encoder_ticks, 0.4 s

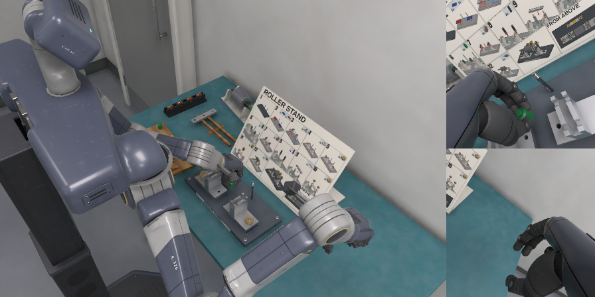R joints 97 70 -49 95 78 -94 -13, 369 -520 368, 0 0 -100, 100 0 0, 37, tips 15 21 124, 24 73 125, 6 73 125, -10 41 66, -22 39 59. L joints -18 31 -51 87 -12 -97 72, 415 -92 124, -1 0 -100, -99 -14 1, 8, tips 15 -34 124, 24 -57 125, 5 -58 125, -10 -43 56, -22 -42 51. Torso joints 735. Base. Camera -109 -733 1130, 42 56 -71, 79 -61 0
3147,2839,1489,3130,2936,977,1896,37,15,21,124,24,73,125,6,73,125,-10,41,66,-22,39,59,1843,2397,1470,3042,1912,944,2871,8,15,-34,124,24,-57,125,5,-58,125,-10,-43,56,-22,-42,51,735,0,0,2048

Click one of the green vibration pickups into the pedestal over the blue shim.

3147,2839,1489,3131,2936,977,1898,37,15,21,124,24,73,125,7,72,125,-10,41,66,-21,39,60,1775,2401,1473,2972,1902,962,2955,0,18,-60,113,21,-43,119,5,-44,118,-11,-42,56,-22,-42,51,735,0,0,2048
